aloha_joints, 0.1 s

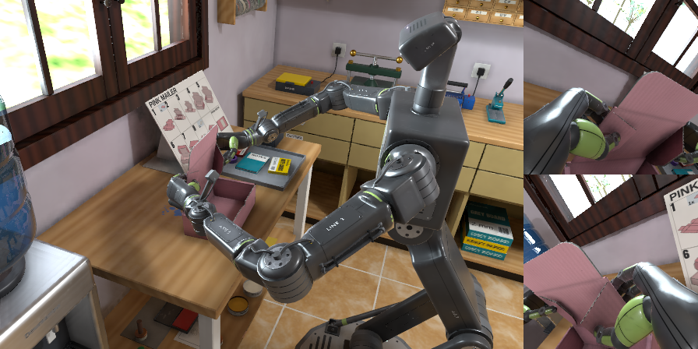R joints 73 46 -97 87 61 10 85, 597 -72 987, 10 93 -35, 98 -3 19, 48, tips 15 11 123, 21 75 125, 4 74 125, -12 75 122, -28 76 109. L joints 57 46 -73 86 -10 8 146, 602 89 992, 12 -94 -32, -98 -5 -21, 2, tips 15 -40 123, 23 -56 125, 4 -56 123, -13 -55 123, -27 -57 109. Torso joints 437. Base. Camera 141 1022 1644, 22 -83 -52, -96 -29 5
[1.000, 0.805, -1.280, 1.501, -0.181, 0.144, 2.550, 0.02, 0.015, -0.040, 0.123, 0.023, -0.056, 0.125, 0.004, -0.056, 0.123, -0.013, -0.055, 0.123, -0.027, -0.057, 0.109, 1.279, 0.799, -1.695, 1.522, 1.058, 0.182, 1.491, 0.50, 0.015, 0.011, 0.123, 0.021, 0.075, 0.125, 0.004, 0.074, 0.125, -0.012, 0.075, 0.122, -0.028, 0.076, 0.109, 0.437, 0.000, 0.000, 0.000]

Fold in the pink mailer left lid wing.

[0.999, 0.804, -1.280, 1.500, -0.181, 0.143, 2.550, 0.00, 0.016, -0.066, 0.110, 0.020, -0.040, 0.118, 0.005, -0.049, 0.120, -0.013, -0.050, 0.121, -0.027, -0.057, 0.109, 1.287, 0.860, -1.650, 1.589, 1.080, 0.050, 1.467, 0.44, 0.015, 0.017, 0.124, 0.021, 0.075, 0.125, 0.004, 0.073, 0.125, -0.013, 0.074, 0.122, -0.028, 0.076, 0.109, 0.437, 0.000, 0.000, 0.000]
